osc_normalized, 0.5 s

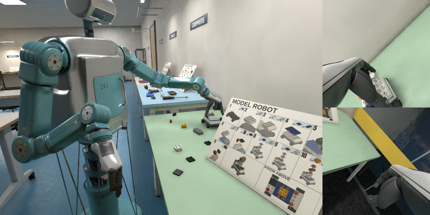R 345 -328 102, 0 0 -100, 71 -70 0, 15, tips 15 26 124, 15 68 125, 7 44 74. L 567 451 95, 0 -1 -100, -89 -46 0, 66, tips 15 9 124, 15 -101 125, 6 -43 74. Base. Camera 629 -700 458, -33 91 -27, 94 33 -4

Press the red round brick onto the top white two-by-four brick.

[0.000, 0.000, 0.000, 0.000, 0.000, 0.000, 0.71, 0.000, 0.000, 0.000, 0.000, 0.000, 0.000, 0.000, 0.000, 0.000, -0.012, -0.514, -0.051, -0.004, 0.000, 0.220, 0.37, 0.001, -0.122, -0.004, 0.001, 0.131, -0.003, 0.000, 0.000, 0.000, 0.000, 0.000, 0.000]
